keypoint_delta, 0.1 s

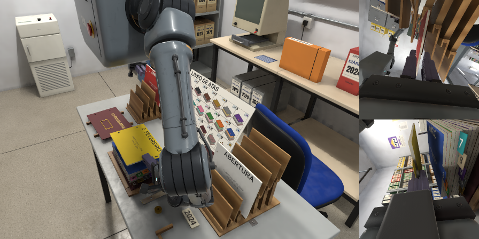R -120 659 710, -59 0 80, 0 100 0, 4. L -201 607 1341, 45 14 -88, 86 21 47, 17. Base. Camera 773, 0 57 82, 100 0 0

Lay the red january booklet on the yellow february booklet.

R503505501498503498498494498 L505502490 B500500500
